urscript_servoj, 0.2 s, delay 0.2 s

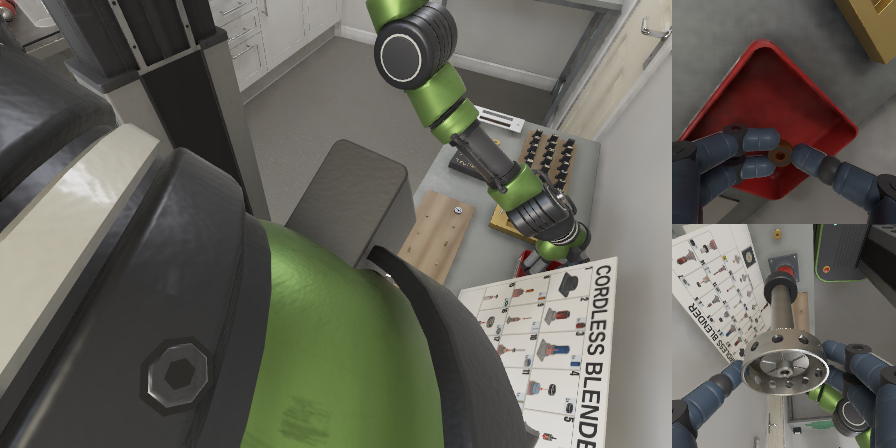R joints 15 20 131 -144 111 17, 497 -206 1259, -3 47 -88, -100 -7 0, 60, tips 0 -38 145, 12 39 147, -12 38 147. L joints 3 25 35 -66 -30 -82, 664 304 790, 27 4 -96, 66 72 21, 9, tips 0 13 129, 12 -12 130, -12 -13 130. Torso joints 772. Base. Camera 521 -265 1434, -38 47 -79, 78 63 0
servoj([0.2655, 0.3515, 2.2906, -2.5052, 1.9339, 0.2957]) # right
rq_move(134) # right
set_thumb([0.000, -0.038, 0.145]) # right
set_index([0.012, 0.039, 0.147]) # right
set_middle([-0.012, 0.038, 0.147]) # right
servoj([0.0508, 0.4449, 0.6123, -1.1604, -0.5197, -1.4288]) # left
rq_move(237) # left
set_thumb([0.000, 0.013, 0.129]) # left
set_index([0.012, -0.012, 0.130]) # left
set_middle([-0.012, -0.013, 0.130]) # left
set_torso([0.772])
set_base([0.000, 0.000, 0.0000])

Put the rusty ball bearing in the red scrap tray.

servoj([0.2664, 0.3526, 2.2923, -2.5035, 1.9362, 0.2974]) # right
rq_move(164) # right
set_thumb([0.000, -0.017, 0.140]) # right
set_index([0.012, 0.020, 0.144]) # right
set_middle([-0.012, 0.018, 0.143]) # right
servoj([0.0503, 0.5405, 0.3794, -1.4022, -0.4792, -1.1532]) # left
rq_move(255) # left
set_thumb([0.000, 0.009, 0.127]) # left
set_index([0.012, -0.008, 0.128]) # left
set_middle([-0.012, -0.009, 0.128]) # left
set_base([0.000, 0.000, -0.0003])
